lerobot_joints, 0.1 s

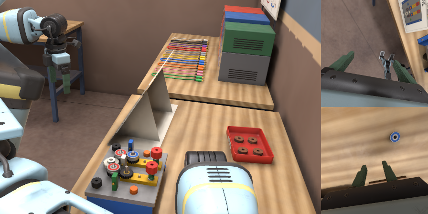R joints 106 73 -98 123 79 -80 100, 396 -351 97, 3 -4 -100, -74 -67 0, 43. L joints 114 75 -86 117 -87 95 -137, 411 381 208, 0 0 -100, 0 -100 0, 110. Torso joints 445. Base. Camera 29 -636 654, 58 68 -45, 78 -62 6
{"right_j1.pos": 106.3, "right_j2.pos": 72.5, "right_j3.pos": -97.6, "right_j4.pos": 123.0, "right_j5.pos": 78.5, "right_j6.pos": -80.5, "right_j7.pos": 100.0, "right_grip.pos": 40, "left_j1.pos": 114.4, "left_j2.pos": 75.1, "left_j3.pos": -86.1, "left_j4.pos": 117.5, "left_j5.pos": -86.6, "left_j6.pos": 95.0, "left_j7.pos": -137.5, "left_grip.pos": 100, "t1.pos": 444.7, "forward.pos": 0.0, "left.pos": 0.0, "turn_left.pos": 0.0}

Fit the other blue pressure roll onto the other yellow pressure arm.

{"right_j1.pos": 103.2, "right_j2.pos": 79.2, "right_j3.pos": -97.9, "right_j4.pos": 119.9, "right_j5.pos": 78.4, "right_j6.pos": -76.6, "right_j7.pos": 90.5, "right_grip.pos": 40, "left_j1.pos": 114.4, "left_j2.pos": 75.1, "left_j3.pos": -86.1, "left_j4.pos": 117.4, "left_j5.pos": -86.6, "left_j6.pos": 95.1, "left_j7.pos": -137.4, "left_grip.pos": 100, "t1.pos": 444.8, "forward.pos": 0.2, "left.pos": 0.1, "turn_left.pos": 0.0}
